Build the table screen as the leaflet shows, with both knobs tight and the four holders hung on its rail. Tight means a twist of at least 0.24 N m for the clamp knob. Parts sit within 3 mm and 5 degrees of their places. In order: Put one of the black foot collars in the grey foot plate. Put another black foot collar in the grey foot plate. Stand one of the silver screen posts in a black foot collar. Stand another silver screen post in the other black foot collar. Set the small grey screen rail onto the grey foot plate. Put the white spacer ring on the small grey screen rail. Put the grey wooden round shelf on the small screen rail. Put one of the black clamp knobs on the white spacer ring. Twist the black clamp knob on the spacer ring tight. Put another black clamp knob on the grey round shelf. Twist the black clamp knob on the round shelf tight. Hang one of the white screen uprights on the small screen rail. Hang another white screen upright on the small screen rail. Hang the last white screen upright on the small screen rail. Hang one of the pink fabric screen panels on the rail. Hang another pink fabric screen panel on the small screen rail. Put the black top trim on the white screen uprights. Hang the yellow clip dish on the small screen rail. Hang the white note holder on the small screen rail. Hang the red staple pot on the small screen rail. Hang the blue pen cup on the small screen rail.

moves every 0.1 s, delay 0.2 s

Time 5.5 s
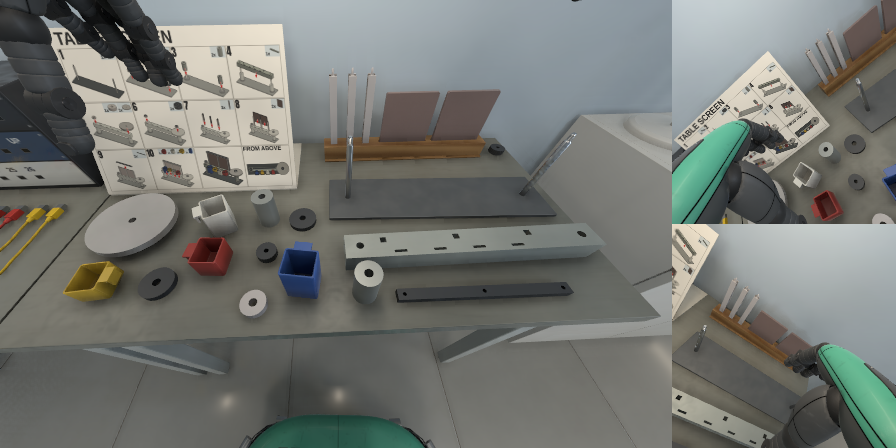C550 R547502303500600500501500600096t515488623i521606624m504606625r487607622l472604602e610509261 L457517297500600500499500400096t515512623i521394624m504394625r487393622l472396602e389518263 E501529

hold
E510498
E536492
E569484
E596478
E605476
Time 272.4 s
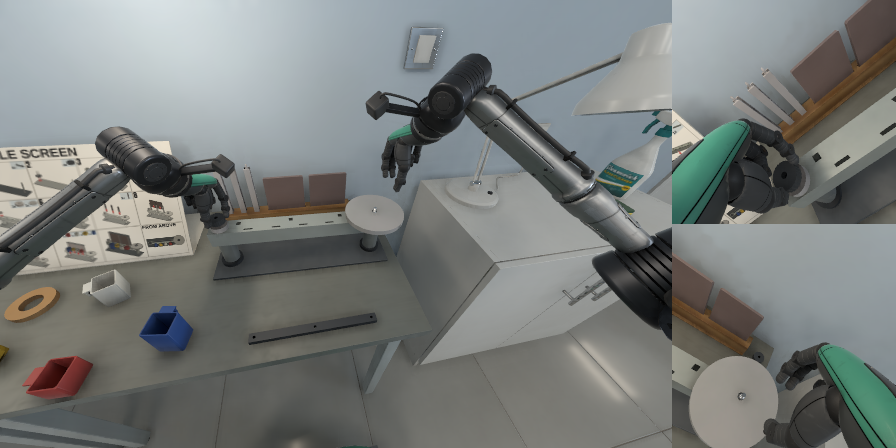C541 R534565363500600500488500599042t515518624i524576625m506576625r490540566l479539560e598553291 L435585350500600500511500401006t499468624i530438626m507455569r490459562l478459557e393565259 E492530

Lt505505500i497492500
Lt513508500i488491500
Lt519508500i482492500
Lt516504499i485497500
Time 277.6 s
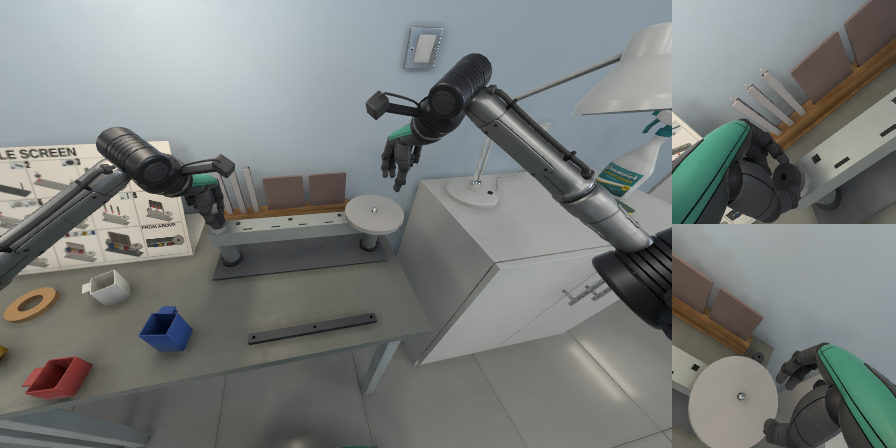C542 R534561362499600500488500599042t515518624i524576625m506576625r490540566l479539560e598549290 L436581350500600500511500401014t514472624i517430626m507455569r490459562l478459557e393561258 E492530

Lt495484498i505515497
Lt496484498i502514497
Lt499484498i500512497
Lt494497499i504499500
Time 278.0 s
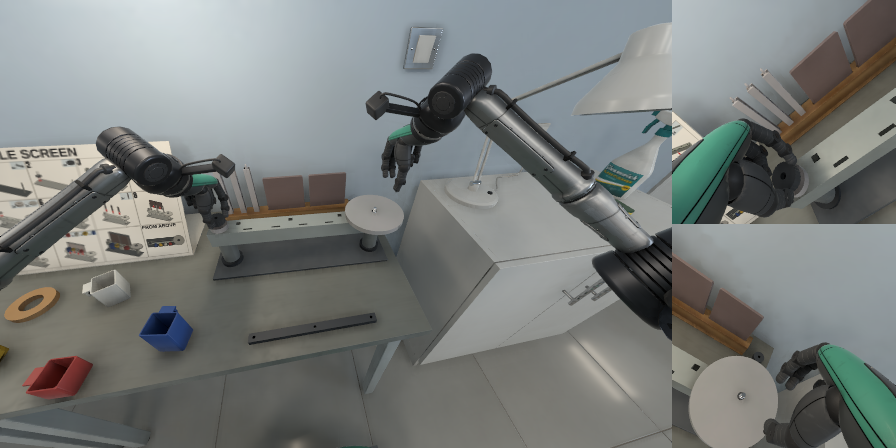C541 R534565363499600500488500599042t515518624i524576625m506576625r490540566l479539560e598553291 L435585350500600500511500401009t506470625i526435625m507455569r490459562l478459557e393565259 E492530

Lt493500499i505496501
Lt495501499i505494501
Lt502505499i498492500
Lt511508500i489491500
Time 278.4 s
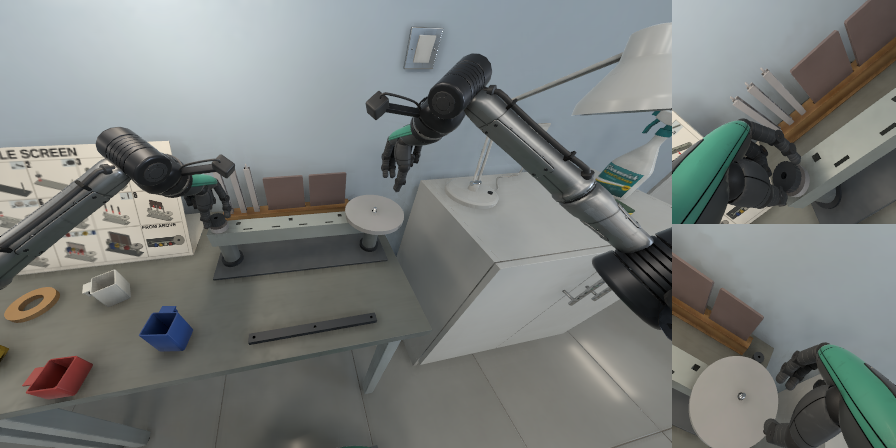C541 R534565363500600500488500599042t515518624i524576625m506576625r490540566l479539560e598553291 L435586350500600500511500401008t496469624i533436626m507455569r490459562l478459557e393565259 E492530

Lt518509500i483492500
Lt517506500i484495500
Lt511499499i492502499
Lt504491499i498510499
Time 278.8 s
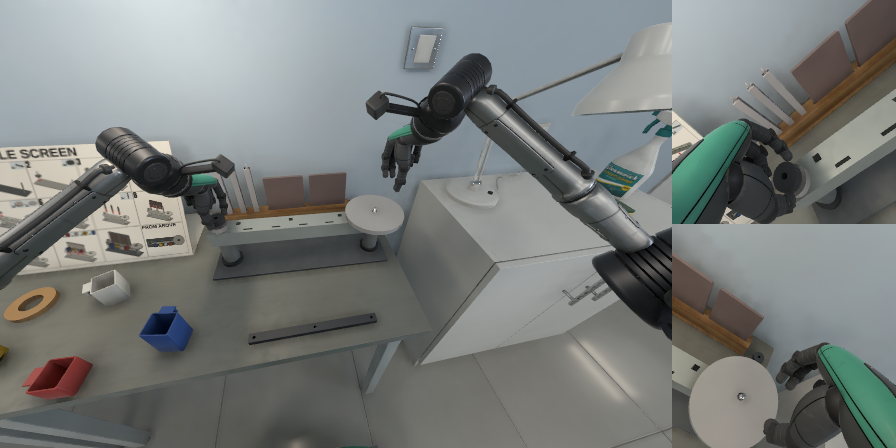C541 R534565363500600500488500599042t515518624i524576625m506576625r490540566l479539560e598553291 L435586350500600500511500401021t510476625i520426626m507455569r490459562l478459557e393565259 E492530

Lt501486498i501514498
Lt498488498i502514498
Lt497490497
L500500499t496490497i503514497
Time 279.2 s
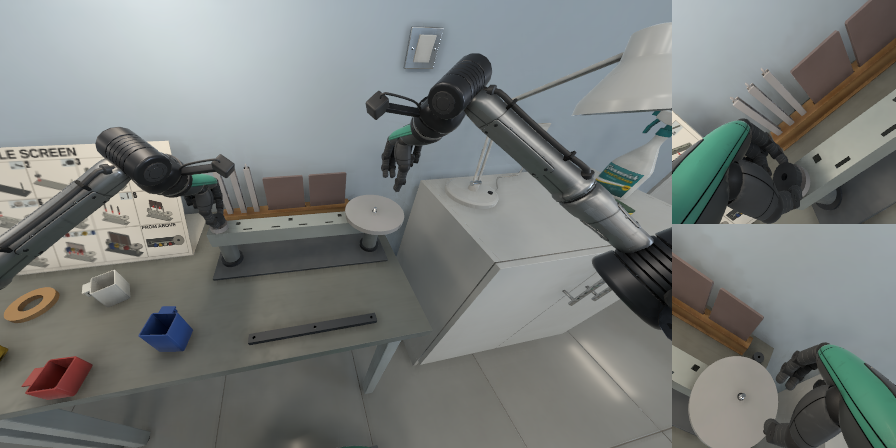C542 R534561362500600500488500599042t515518624i524576625m506576625r490540566l479539560e598549290 L435582350500600500511500401015t516472624i515428626m507456569r490459562l478459557e393561258 E492530

Lt495489498i505514497
Lt494488498i506514497
Lt493486498i506514497
Lt494485498i504514497
Lt495484498i503514497
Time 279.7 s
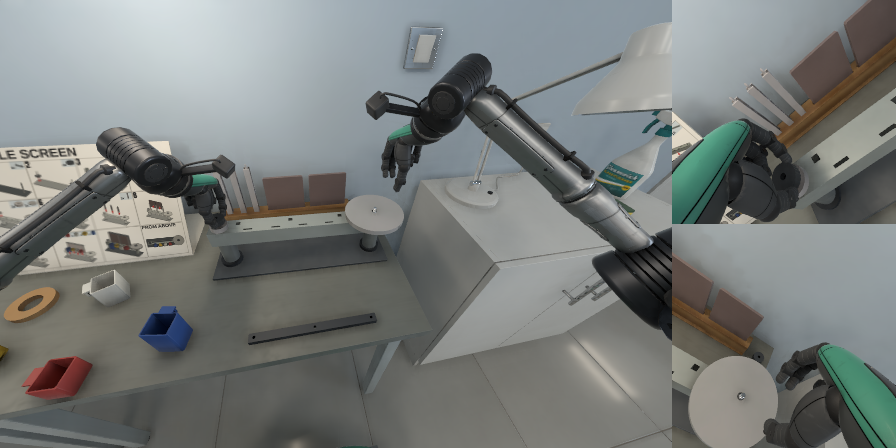C541 R534565363499600500488500599042t515518624i524576625m506576625r490540566l479539560e598553291 L435586350500600500511500401013t512471624i520431626m507455569r490459562l478459557e393565259 E492530

Lt497484498i501513497
Lt493496499i504501500
Lt493499499i505497501
Lt493500499i505495501
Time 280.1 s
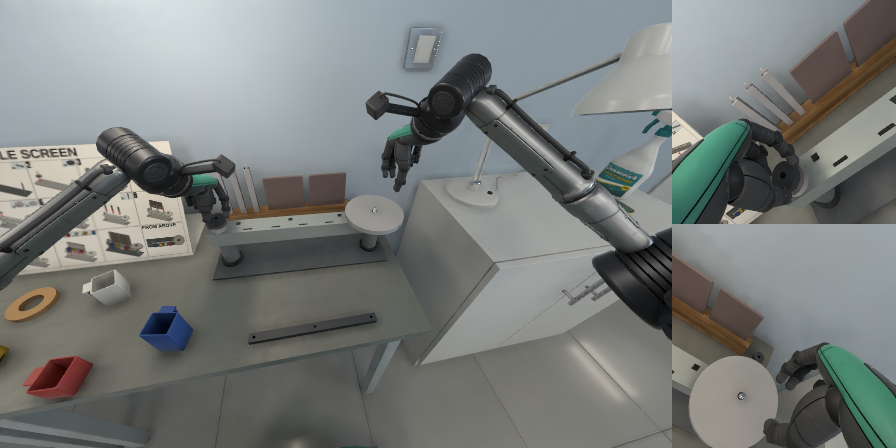C541 R534565363499600500488500599042t515518624i524576625m506576625r490540566l479539560e598553291 L435585350500600500511500401006t502468626i529439625m507455569r490459562l478459557e393565259 E492530

Lt498503499i501494500
Lt507506500i493491500
Lt516509500i485491500
Lt519507500i482494500
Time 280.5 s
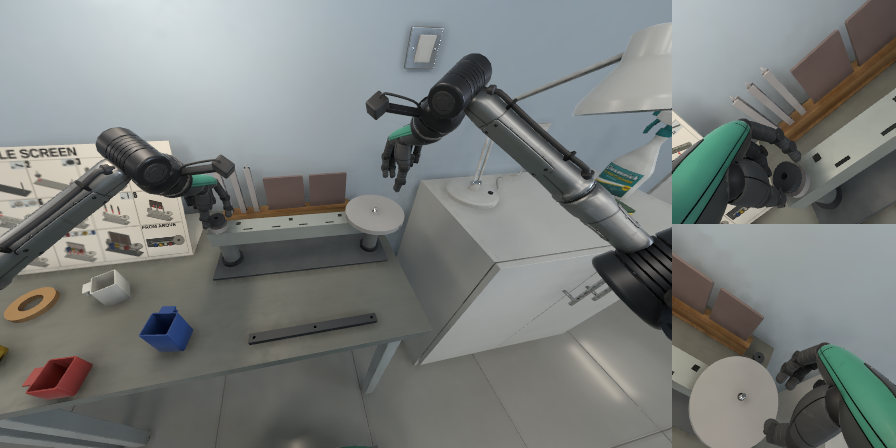C542 R534561362500600500488500599042t515518624i524576625m506576625r490540566l479539560e598549290 L435582350500600500511500401009t495469624i534434626m507455569r490459562l478459557e393561258 E492530

Lt513502499i488500499
Lt506494499i495507499
Lt502488498i501512499
Lt501486497i502514498
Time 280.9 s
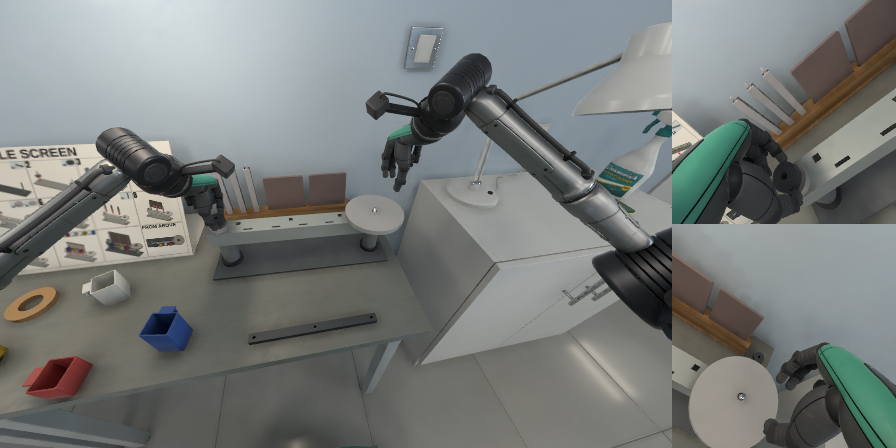C541 R534565363500600500488500599042t515518624i524576625m506576625r490540566l479539560e598553291 L435586350500600500511500401021t515477624i515426626m507455569r490459562l478459557e393565259 E492530

Lt497490498
Li502513497
Lt495489498i504513497
Lt494488498i506514497
Lt493487497i507514497
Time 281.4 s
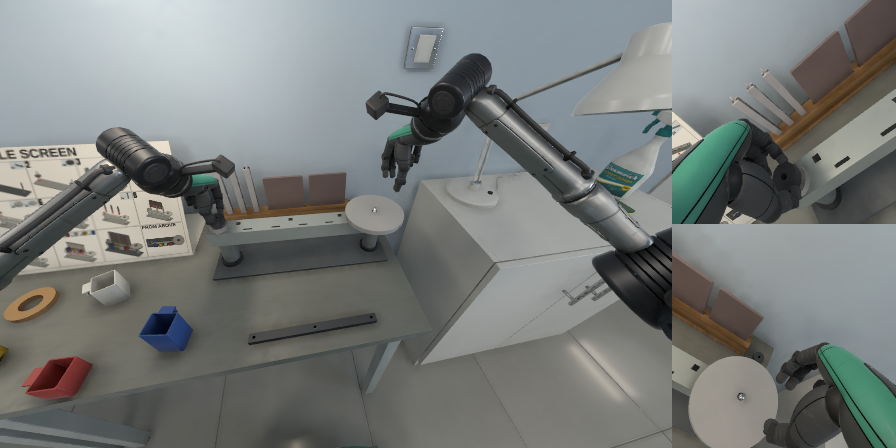C542 R534561362500600500488500599042t515518624i524576625m506576625r490540566l479539560e598549290 L435582350500600500511500401014t516472624i515429626m507456569r490459562l478459557e393561258 E492530

Lt493486497i506515497
Lt494484498i504515497
Lt495484498i502514497
Lt497484497
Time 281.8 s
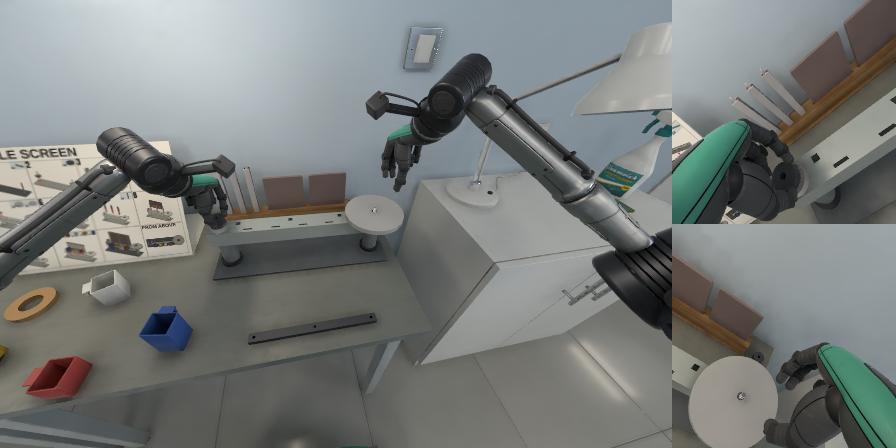C541 R534565363499600500488500599042t515518624i524576625m506576625r490540566l479539560e598553291 L435586350500600500511500401012t511471625i523432625m507455569r490459562l478459557e393565259 E492530

Lt490497498i504499500
Lt489499498i505496500
Lt492500499i504494501
Lt502504499i497492500
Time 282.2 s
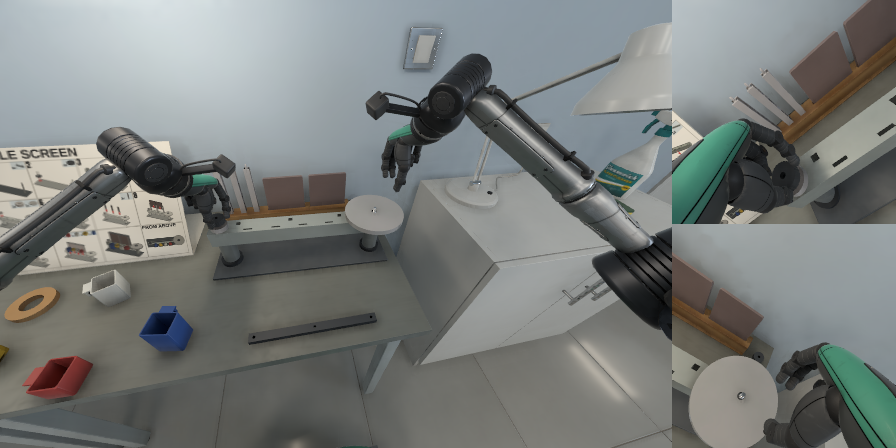C541 R534565363499600500488500599042t515518624i524576625m506576625r490540566l479539560e598553291 L436585350500600500512500401007t505469626i530439625m507455569r490459562l478459557e393565259 E492530

Lt513508500i488491500
Lt519508500i482492500
Lt516504499i485497500
Lt509497499i493504500
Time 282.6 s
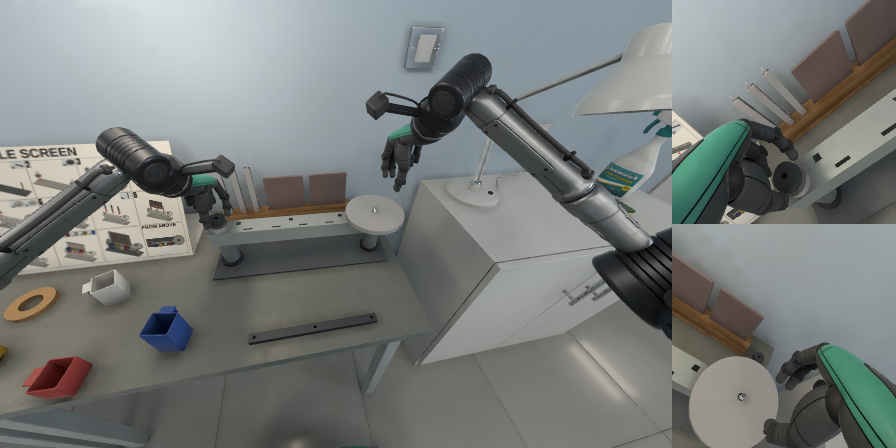C542 R534561362500600500488500599042t515518624i524576625m506576625r490540566l479539560e598549290 L435582350500600500511500401015t501473625i528429625m507455569r490459562l478459557e393561258 E492530

Lt503490498i499511499
Lt501486498i502514498
Lt498489498i502513498
Lt497489498i502513497
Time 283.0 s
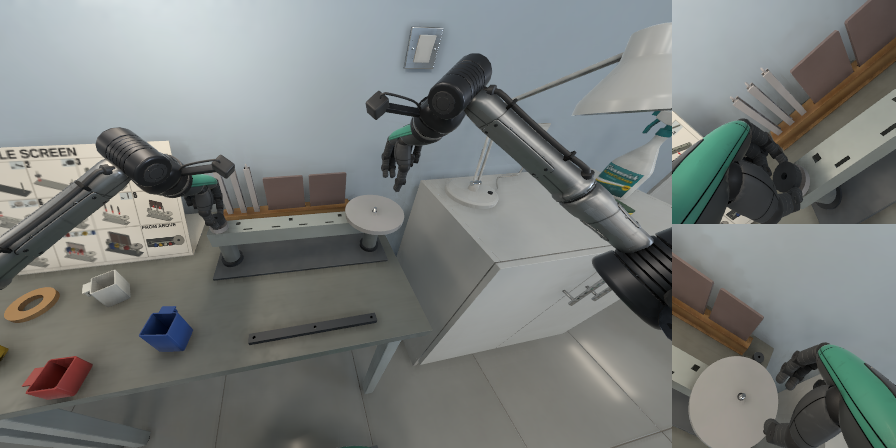C542 R534561362500600500488500599042t515518624i524576625m506576625r490540566l479539560e598549290 L435582350500600500511500401016t517473624i514428626m507456569r490459562l478459557e393561258 E492530

Lt496489497i503513497
Lt495488498i505514497
Lt493487498i506514497
Lt493485498i507515497
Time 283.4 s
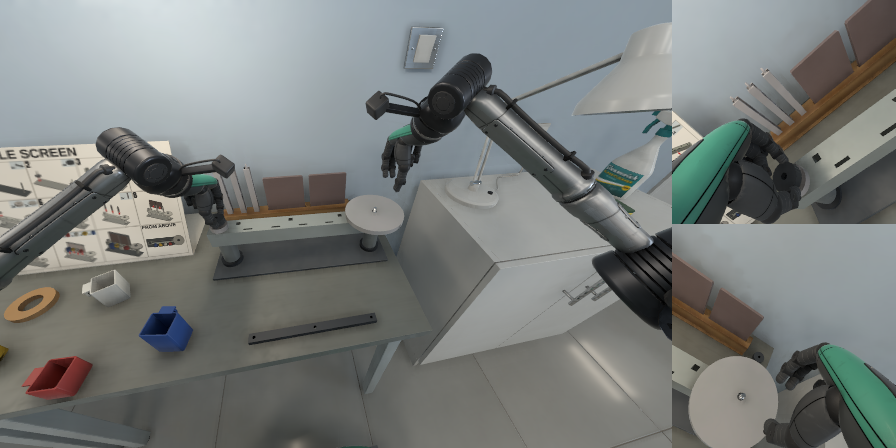C541 R534565363500600500488500599042t515518624i524576625m506576625r490540566l479539560e598553291 L435586350500600500511500401015t515472624i515429626m507456569r490459562l478459557e393565259 E492530

Lt493484497i505516496
Lt494483497i503517496
Li501513497
Lt491496499i505499501
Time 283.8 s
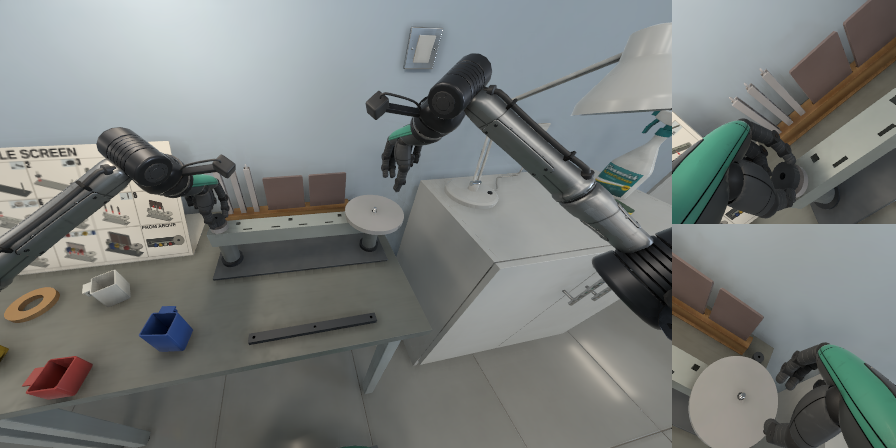C541 R534565363499600500488500599042t515518624i524576625m506576625r490540566l479539560e598553291 L436586350500600500511500401009t507470625i526436625m507455569r490459562l478459557e393565259 E492530

Lt489498498i506495501
Lt491499499
Lt499503499i500493500
Lt509507500i491491500
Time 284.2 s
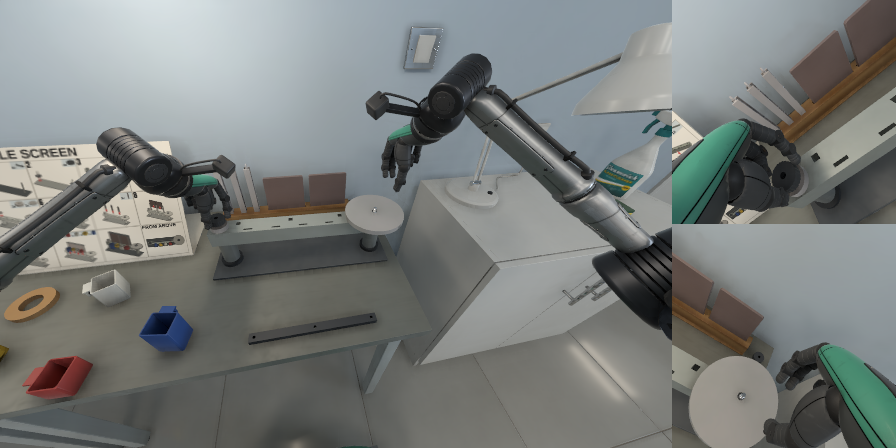C541 R534565363500600500488500599042t515518624i524576625m506576625r490540566l479539560e598553291 L435586350500600500512500401008t497470625i533436625m507455569r490459562l478459557e393565259 E492530

Lt517508500i484491500
Lt518506500i483494500
Lt512500499i490501500
Lt506493498i497508499
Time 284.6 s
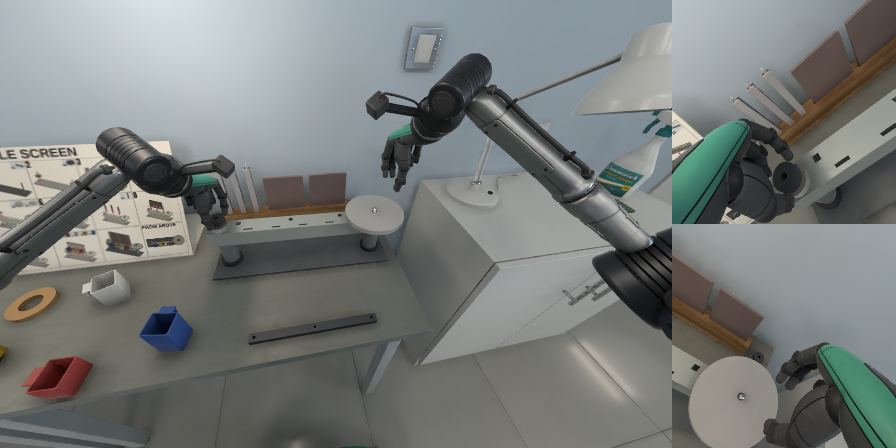C541 R534565363500600500488500599042t515518624i524576625m506576625r490540566l479539560e598553291 L435586350500600500511500401018t505475625i524427626m507455569r490459562l478459557e393565259 E492530

Lt502487497i501514498
Lt498488498i502514498
Lt497489498
Lt496489498i503513497
Lt495488498i504513497
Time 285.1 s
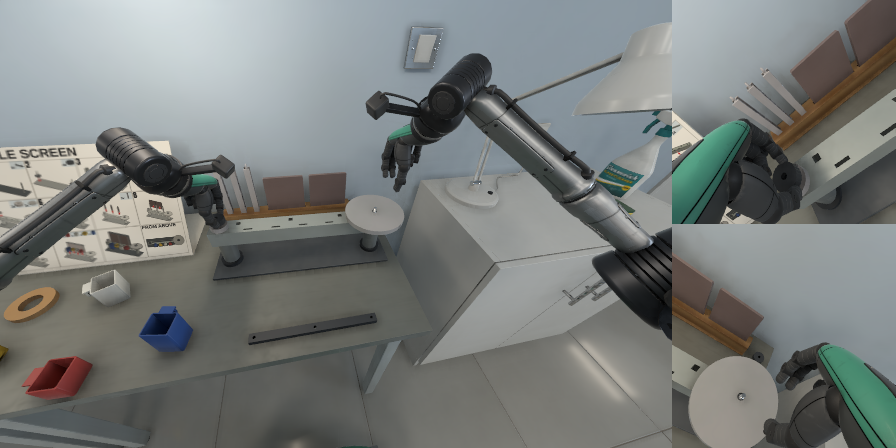C542 R534561362500600500488500599042t515518624i524576625m506576625r490540566l479539560e598549290 L435582350500600500511500401015t517473624i515429625m507456569r490459562l478459557e393561258 E492530

Lt494487498i506514497
Lt492486498i506514497
Lt492484497i506515496
Lt492483497i504516496
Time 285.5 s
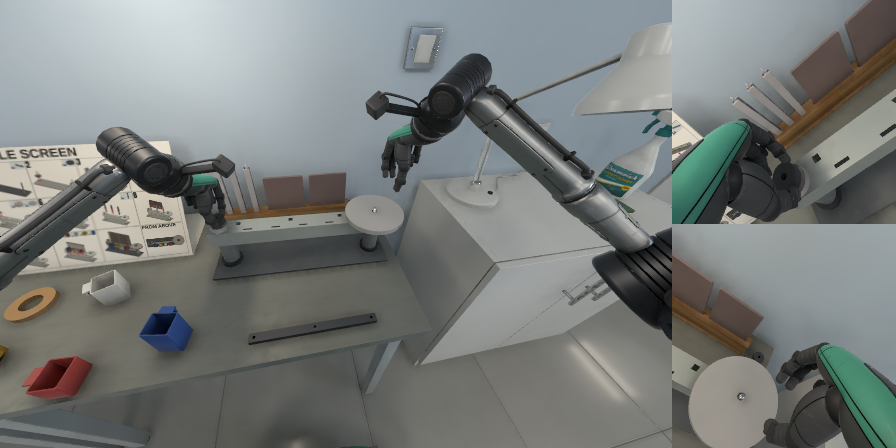C541 R534565363499600500488500599042t515518624i524576625m506576625r490540566l479539560e598553291 L435585350500600500512500401014t514472625i520430626m507455569r490459562l478459557e393565259 E492530

Lt494483497i502513497
Lt496487498i501507499
Lt495491498i501503500
Lt490496498i504497501
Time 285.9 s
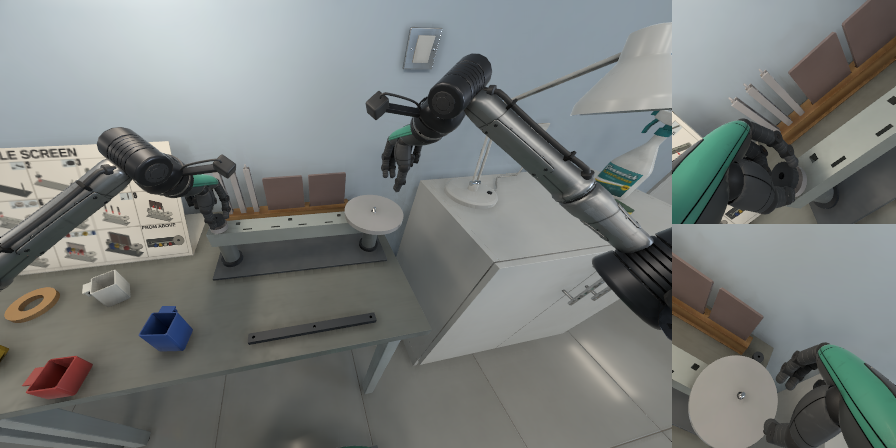C541 R534565363499600500488500599042t515518624i524576625m506576625r490540566l479539560e598553291 L436585350500600500511500401006t506469626i528440624m507455569r490459562l478459557e393565259 E492530

Lt489499498i506494501
Lt494502499i502492501
Lt505506499i495490500
Lt514508500i486491500
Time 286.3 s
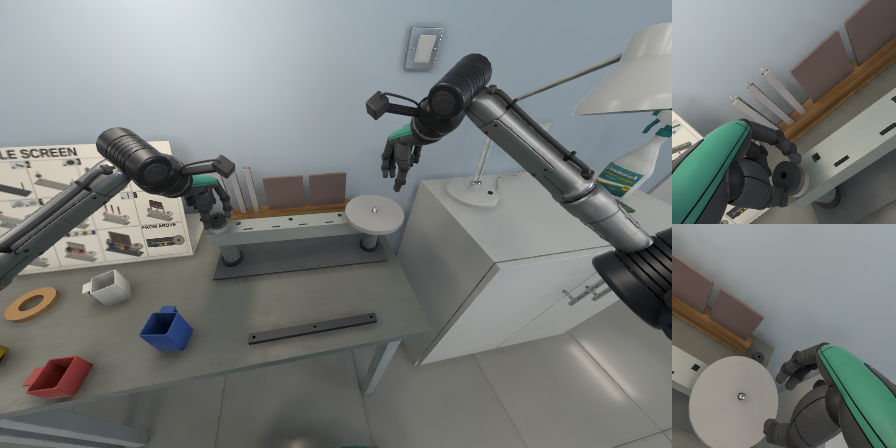C541 R534565363500600500488500599042t515518624i524576625m506576625r490540566l479539560e598553291 L435586350500600500512500401009t496470625i534436625m507455569r490459562l478459557e393565259 E492530

Lt517507500i484493500
Lt498499500i501501500
Lt502502500i498501500m500501503r500500502l500501501
Lt505503500i496501500m500501505
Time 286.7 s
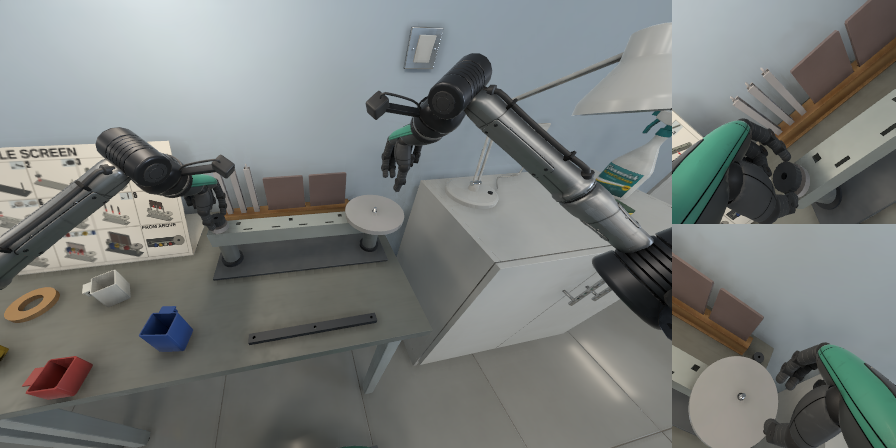C541 R534565363500600500488500599042t515518624i524576625m506576625r490540566l479539560e598553291 L435586350500600500511500401021t511477625i519425626m507455569r490459562l478459557e393565259 E492530

Lt508501500i493500500l500500501
Lt505505500i496498500r500501502l501501502
L500500500t502504499
hold
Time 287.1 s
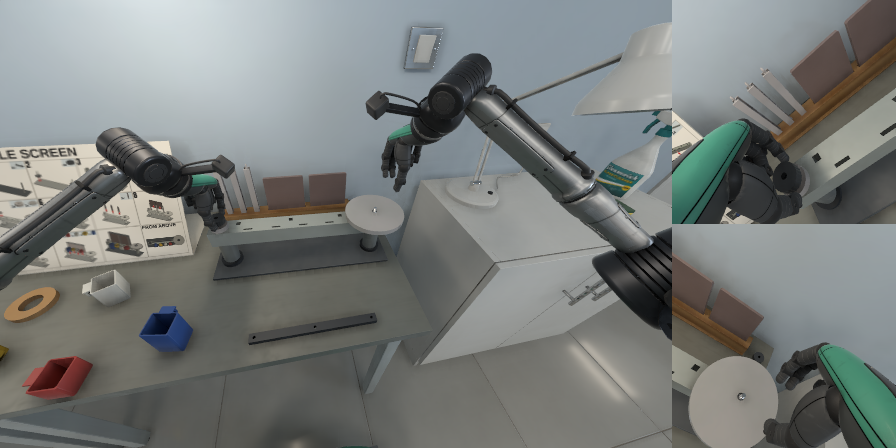C541 R534565363500600500488500599042t515518624i524576625m506576625r490540566l479539560e598553291 L435586350500600500511500401021t514478625i517426626m507457574r490459564l478460558e393565259 E492530

L500501500
hold
hold
L500500499
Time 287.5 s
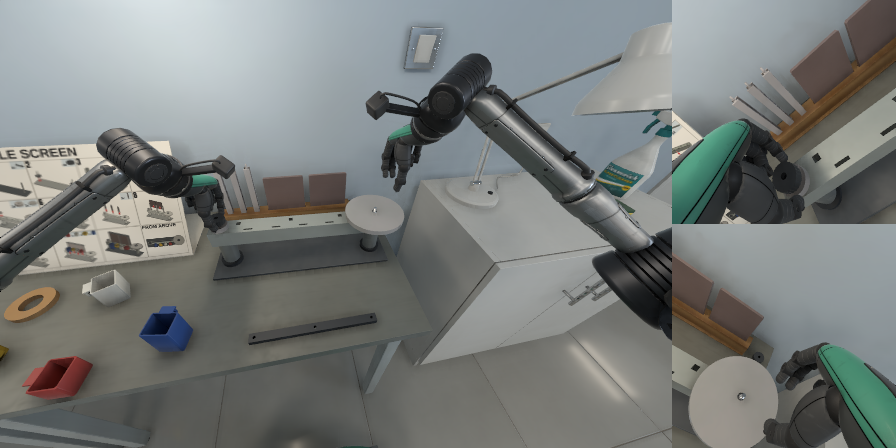C541 R534565363500600500488500599042t515518624i524576625m506576625r490540566l479539560e598553291 L435586350500600500511500401026t515482624i516425626m507457574r490460566l479461559e393565259 E492530

L500501499
hold
hold
L500501500
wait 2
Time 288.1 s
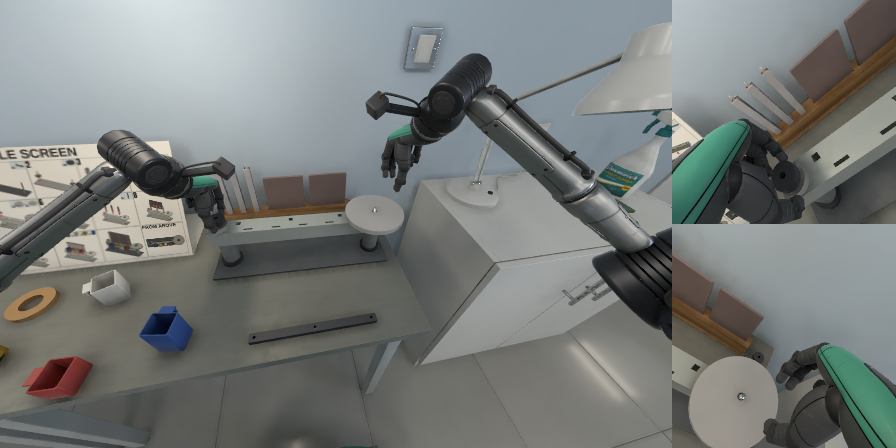C541 R534565363500600500488500599042t515518624i524576625m506576625r490540566l479539560e598553291 L435586350500600500511500401026t515482624i516425626m507457574r490460566l479461559e393565258 E492530

L500500499
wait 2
L500500500
hold
L500499500
L500497499
hold
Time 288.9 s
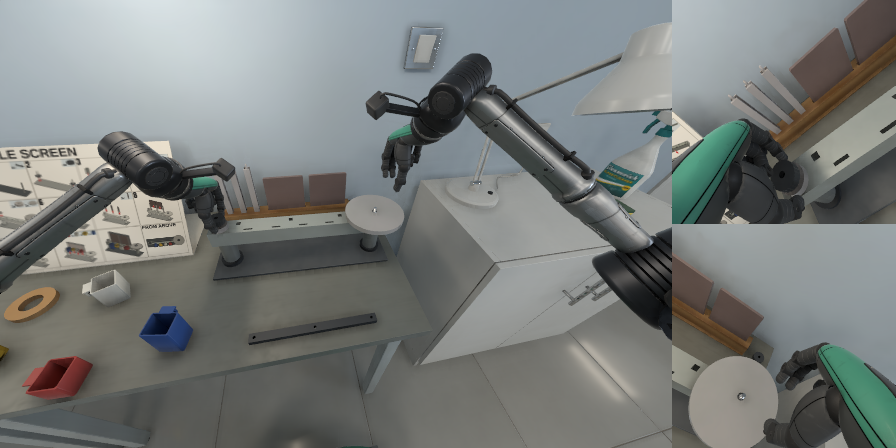C541 R534565363500600500488500599042t515518624i524576625m506576625r490540566l479539560e598553291 L435587350500600500511500401026t515482624i516425626m507457574r490460566l479461559e393566258 E492530

L500497499
L500497500
hold
hold
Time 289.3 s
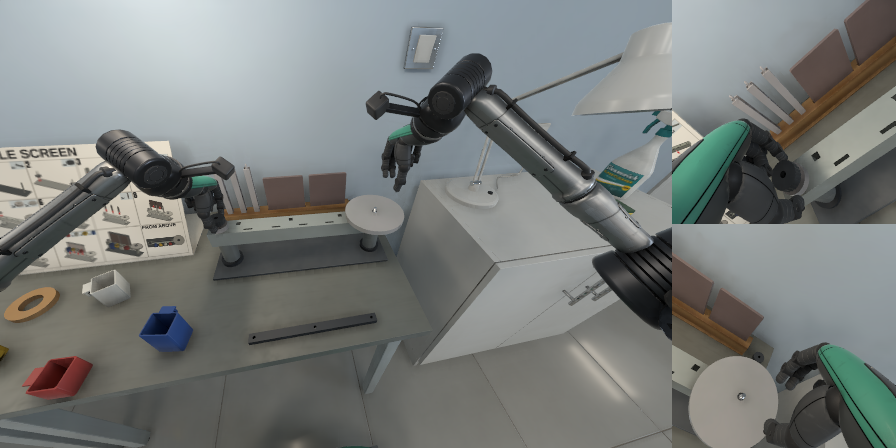C541 R534565363500600500488500599042t515518624i524576625m506576625r490540566l479539560e598553291 L435586350500600500511500401026t515482624i516425626m507457574r490460566l479461559e393565258 E492530

hold
Lt500495500i500506499
hold
Lt500495500i500502500
Lt500496500i500499500
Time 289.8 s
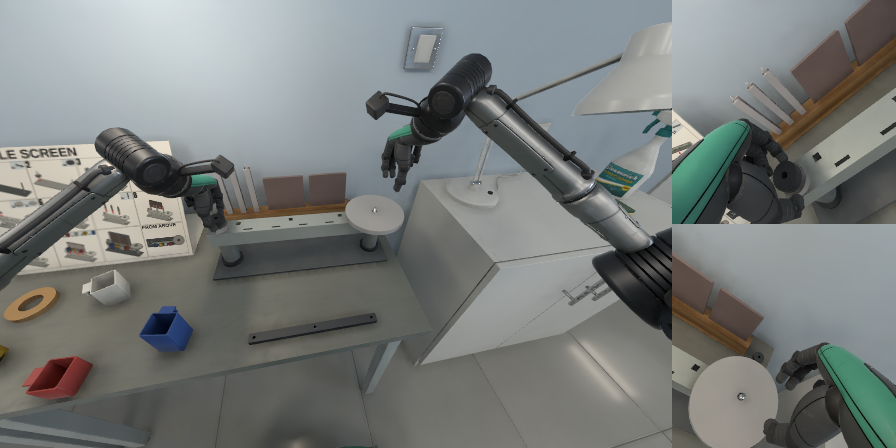C541 R534565363500600500488500599042t515518624i524576625m506576625r490540566l479539560e598553291 L435586350500600500511500401023t515480624i515427625m507457574r490460566l479461559e393565259 E492530

hold
Lt500497500
Lt500497500
Lt500497500
Lt500497500
Lt500499500i500503500
